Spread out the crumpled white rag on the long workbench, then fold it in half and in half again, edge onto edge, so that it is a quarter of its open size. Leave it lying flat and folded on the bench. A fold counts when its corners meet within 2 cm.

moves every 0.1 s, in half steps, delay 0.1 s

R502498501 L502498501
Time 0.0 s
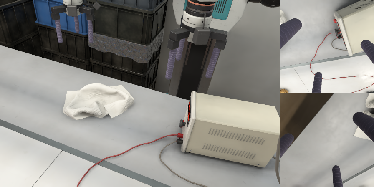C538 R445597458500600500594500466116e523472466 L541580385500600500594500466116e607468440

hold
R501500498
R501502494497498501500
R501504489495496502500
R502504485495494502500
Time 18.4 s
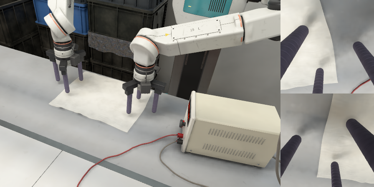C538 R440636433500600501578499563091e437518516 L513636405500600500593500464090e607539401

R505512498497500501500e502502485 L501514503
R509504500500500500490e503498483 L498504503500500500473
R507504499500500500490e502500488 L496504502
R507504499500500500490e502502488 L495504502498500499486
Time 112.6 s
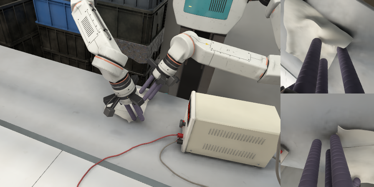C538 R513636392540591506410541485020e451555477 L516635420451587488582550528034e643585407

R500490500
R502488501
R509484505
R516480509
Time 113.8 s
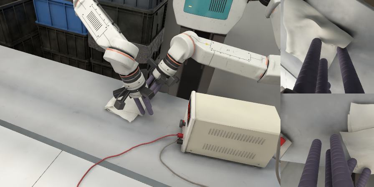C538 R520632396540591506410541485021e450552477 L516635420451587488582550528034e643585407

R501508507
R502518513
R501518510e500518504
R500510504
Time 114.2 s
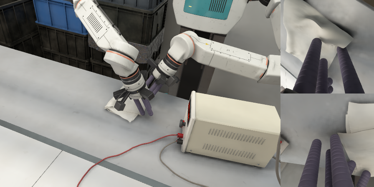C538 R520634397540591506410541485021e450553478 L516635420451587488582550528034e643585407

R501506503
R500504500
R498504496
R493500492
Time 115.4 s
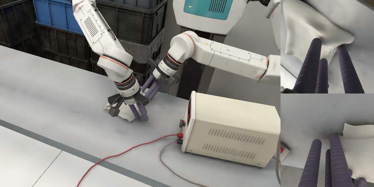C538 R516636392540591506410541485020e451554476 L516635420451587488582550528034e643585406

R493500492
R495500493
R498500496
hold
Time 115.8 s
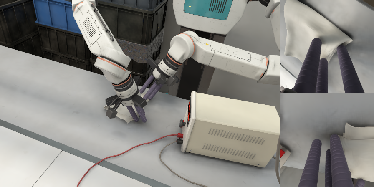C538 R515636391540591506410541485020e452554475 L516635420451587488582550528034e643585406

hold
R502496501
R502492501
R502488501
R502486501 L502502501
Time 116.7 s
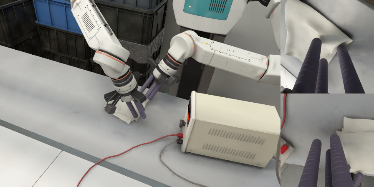C538 R514631391540591506410541485021e451552475 L516634419452587488582550529034e643584406

R459482527500508496500e473498540 L504482500
R426492545499514493505 L508480498500500500497
R411496555500518491500 L507476492
R413498556500518491503 L507480492500500500496
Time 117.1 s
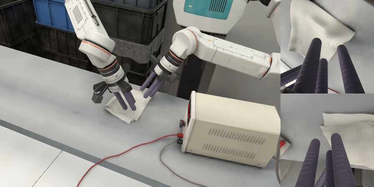C538 R502628398544590503411544492026e445551485 L517630419451587488582550529034e644583406

R419498550502516492500 L506480485
R432498542502514492500e478506563 L501484478499500497497
R455498527501510494500 L489492462499498493500e477490492
R477498517 L476498445500496491497e461490492
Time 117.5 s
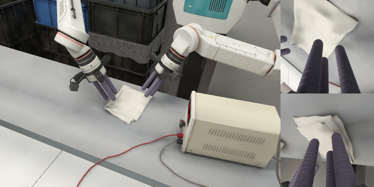C538 R486628408550587497413550503029e437550503 L517627414453587488583549529027e644580404

R492498507 L468502431500494491500e451486493
L465504427500492488497e444482494
L465504427500492488500e438480495
L464504429500494488497e436482499
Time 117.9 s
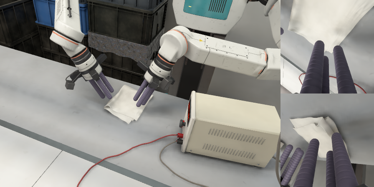C538 R484628409550586497414550504029e436551506 L509628399461591487585541533021e634576403

L463502426499494490500e435484502
L467504433499494490500e435484505
L481502460497496494500e459490504
L495498488
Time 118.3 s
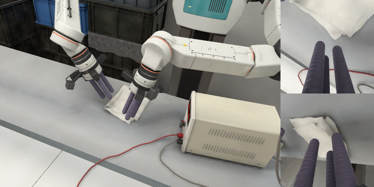C538 R484628409550586497414550504029e436551506 L501629384469594485587534537018e620572403

hold
hold
hold
hold
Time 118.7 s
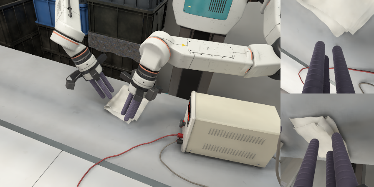C538 R484627409550586497414550504029e436551506 L501629384470594484587534536018e619572403

R505500498500502500503 L506498538502502504500
R507502495501502498507 L510498575502502508500e526520503
R509504496499500497500 L512498588503504511500e529526505
R509504496499500497504 L511498587504504509500e525522505
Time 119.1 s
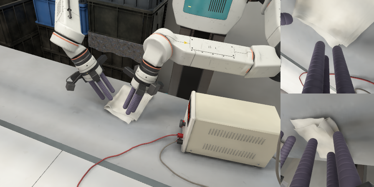C538 R485628408551586497414551504036e437551505 L502629394466593486586537536018e622573403

R508504493499500497500 L510500584504504509500e518520505
R508504493 L508502583504504509500e515520506
R509506496 L509506569502502508500e512518507
R508508498501500498500 L508510555502502505500e507520508
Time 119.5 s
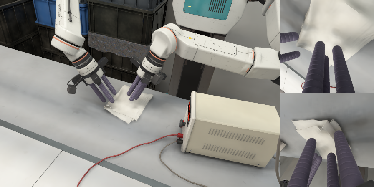C538 R486630407552585497415553504039e437552504 L504629412459590489584542534018e627578404

R510512499 L504516537
R508514498 L502522522
R505510498 L500518509
R503508502 L502512501
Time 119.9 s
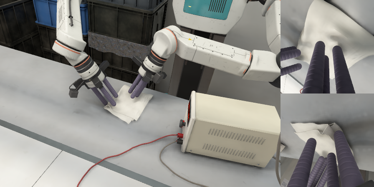C538 R487633406553585498416553504039e438554502 L505634419457590490583544534018e628581405

R503508502 L502508501
R502508501 L503508502
L505504503
R502504501500500500503 L509500505
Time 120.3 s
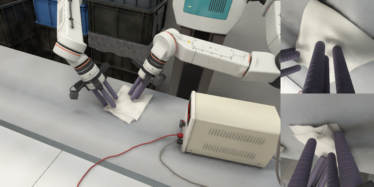C538 R488634406553585497416553504038e438554502 L505636419457590490583544534018e628582406

L510500506
L509500505
R501504503 L509500505500500500503e505508503
L510500506500500500503
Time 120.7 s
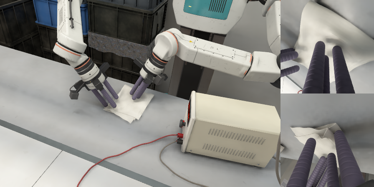C538 R488634406553585497416553504040e438554502 L506636420457590490583544534018e629582406

L510500506
L509502505
L507502504
hold
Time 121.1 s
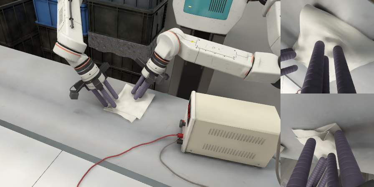C538 R488634406553584497416553504040e438554502 L508636421457590489583544534020e631583406

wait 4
L504500505
L508500507
L509502508
L509502505
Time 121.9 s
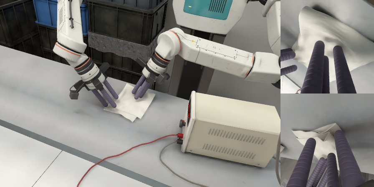C538 R488634406553584497416554504040e438554502 L509635421457590489583544534020e631583406

L509500505
L510502506
L510502506
L509500505
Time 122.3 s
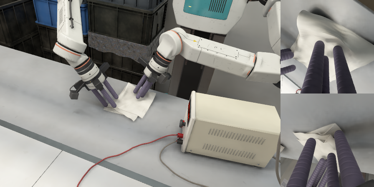C538 R488634406553584497416554504040e438554502 L510636422457590489583544534020e633583406

L506502506
hold
hold
hold
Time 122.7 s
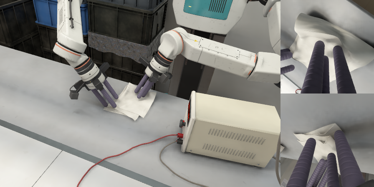C538 R488634406553584497416554504040e438554502 L511636423457590489583544534020e633583406

R501500503
R501496503
R502494501
R502490501
R502488501
R502486501499500502493
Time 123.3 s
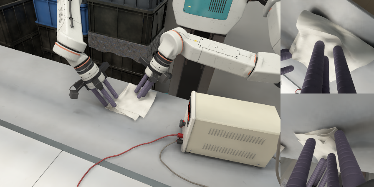C538 R488633406553585498416553504041e438554502 L511636423457590489583544534020e633583406

R498480496499494506500
R496472491500488509487
R502474480500486512500
R510482471500484512494
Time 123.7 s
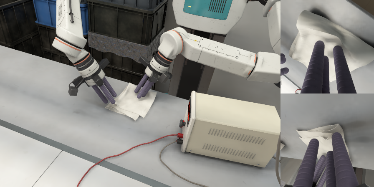C538 R487629405550586499414550500028e438552500 L511636423457590489583544534020e633583406

R514490462499484511500
R516496463500486509500
R513496477499492506500
hold
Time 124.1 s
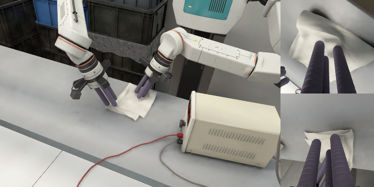C538 R489627398543590505411544490022e442550489 L511636423457590489583544534020e633583406

hold
R501498503500500500500
hold
R507500499502498501500
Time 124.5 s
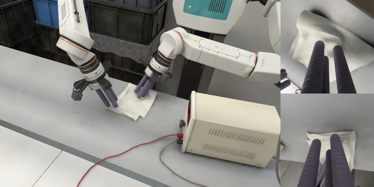C538 R489627397542590505410543489022e443550488 L511636423457590489583544534020e633583406

R522502498506486501500
R536502497511476504500
R543504497515472506500
R543504497516470504500e549510434
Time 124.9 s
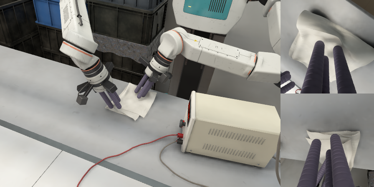C538 R493627396541590513411542482022e446549482 L511636423457590489583544534020e633583406

R543504497516470500500 L502500501
R545504498517472498500
R544504495516472500500
R543504497515472497500
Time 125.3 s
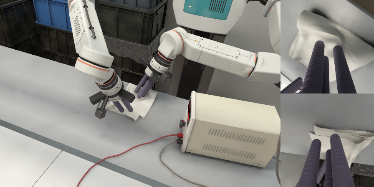C538 R503629395535588533417545468022e457551467 L511636423457590490583544534020e633583406

R538506498514476496500
R531510499511482497500
R521516500507490499500
R512522502503496499500
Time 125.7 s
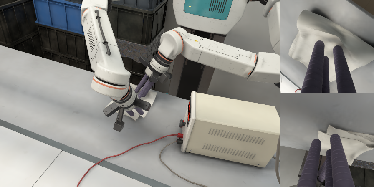C538 R511631394530583548425551459022e470553456 L511635423457590490583544534020e633583406

R505518503500498500500
R502510501
R502506501
R501506503
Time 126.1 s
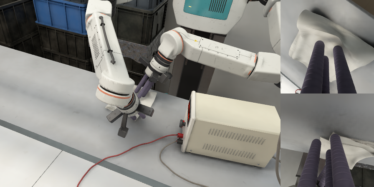C538 R512635394529582550426552458022e473555455 L511635423457590490583544534020e633583406

R495502504
R487500506
R484500507
R486500508
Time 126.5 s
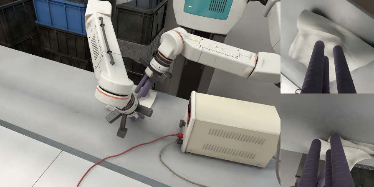C538 R511635394529582550426552458022e472555455 L511635423457590490583544534020e633583406

R486500508
R486500508
R486500508
R486500508
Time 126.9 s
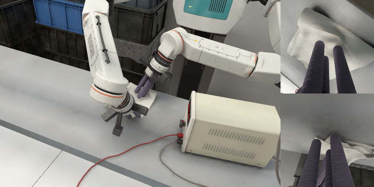C538 R508635396529582550426552458022e470555457 L511636423457590490583544534020e633583406

hold
hold
hold
R501496503
R499492502
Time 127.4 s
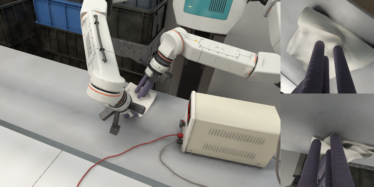C538 R506635396529582550426552458022e469555457 L511636423457590490583544534020e633583406

R500488500
R502486501498500499500
R499480502488504493500e473504519
R494476499479508488500
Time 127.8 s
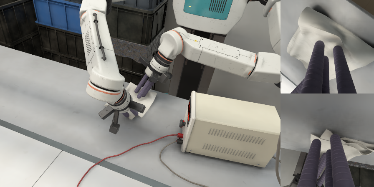C538 R506634396529582549426552457022e468553458 L511636423457590490583544534020e633583406

R485476503478508485500
R478478506482506487500
R468488516488504493500
R461496524495502497500
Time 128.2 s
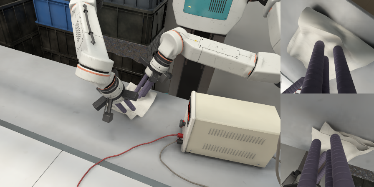C538 R502629397539585535428551453022e457553469 L511636423457590490583544534020e633583405

R454498529
R455500527
R473500519
R493498508
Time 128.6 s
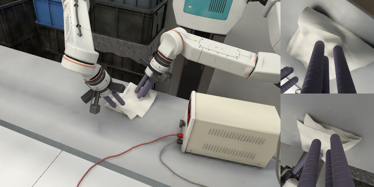C538 R492629402540586532428551453022e450552477 L511636423457590490583544534020e633583405

hold
R503498499500500500500
hold
R504498500498504503500e502510501 L502498501
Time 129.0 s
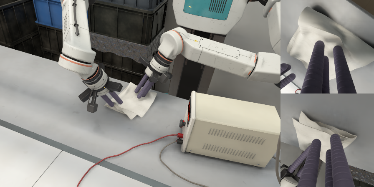C538 R491629403540586532428551453022e450552477 L511636423457590490583544534020e633583405

R508498498499508506500e502506501 L502492501e501502503
R511498497498510508500 L502490501
R513496494497510510500 L503486502
R517496491495516513500 L508474498
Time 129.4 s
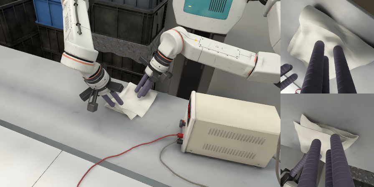C538 R493629402538587529424548456022e449553478 L511635423457590490583543534021e633583406

R522498489495522518503 L514466496
R523500488494524519500 L518464496e514486492
R524500486492526518504 L524468495e517488494
R524502486491526516500 L529474493e525488493
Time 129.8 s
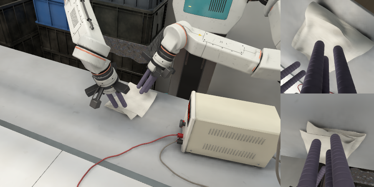C538 R496629400531593521413537466022e448550479 L513628422457590490583544534021e635579404

R524502486491526516500 L532474493e529486493
R524504486489526515500 L534476492e532486495
R524504486489528515500 L536476493e534486496
R523506488489528515500 L536478493e531486497
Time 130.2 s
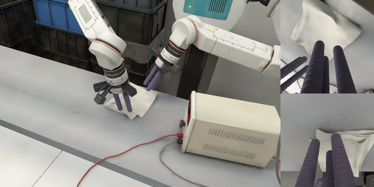C538 R501630396523597509404524483026e448548479 L520623420457590490583544534021e642576402

R523504488488526514503 L536478493e533488498
R521504487486526513500 L534478492
R522504485487528511504 L536478493
R524504486487528511500 L536476493
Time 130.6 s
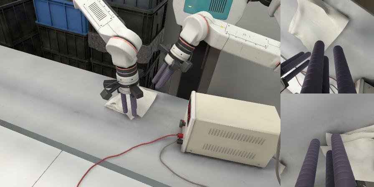C538 R506632393513599496401513502028e449546478 L528618418457590490583544534021e649573402

R523502488486526508500e511500485 L533478494
R513500494493516505500 L520488497
hold
L499498502
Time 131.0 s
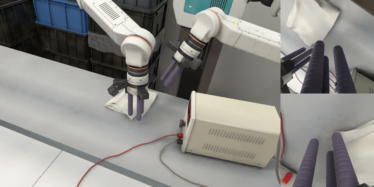C538 R510632390505599487402507519030e450544475 L534614417457590490583544534021e656570402

hold
hold
hold
R502506504
R504512505499498502500
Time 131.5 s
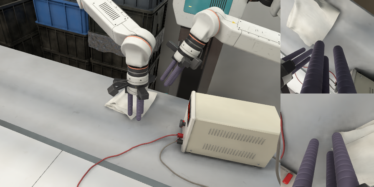C538 R510632390505599487402507519030e450544475 L534614417457590490583544534021e656570402

R504514505
R503512502
R503512502
R501508503
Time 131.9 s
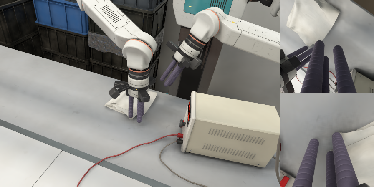C538 R511636391504599487402507518030e451546475 L534614417457590490583544534021e656570402

R501506503
R499506502500500500497
R500504500500506500500
R498500499500512500495
